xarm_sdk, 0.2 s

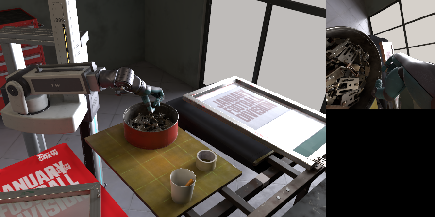R 89 603 141, 17 48 -86, -94 34 0, 13, tips 17 26 104, 17 70 105, 6 36 86, -8 32 78, -18 33 70. Camera 1261 740 896, -84 -8 -54, -11 99 2
arm.set_servo_cartesian([89.4, 603.2, 140.8, 180.0, 30.4, -110.0])
arm.set_gripper_position(115)
arm.move_thumb(17.3, 25.6, 103.6)
arm.move_index(17.4, 70.4, 105.2)
arm.move_middle(6.2, 35.9, 86.3)
arm.move_ring(-8.3, 31.7, 78.4)
arm.move_little(-18.2, 32.5, 70.3)

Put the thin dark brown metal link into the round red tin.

arm.set_servo_cartesian([89.2, 604.0, 168.0, 179.9, 30.4, -110.1])
arm.move_thumb(17.4, 26.3, 103.8)
arm.move_index(17.3, 69.9, 105.1)
arm.move_middle(6.7, 35.5, 86.1)
arm.move_ring(-8.3, 31.6, 78.2)
arm.move_little(-17.9, 32.5, 70.2)
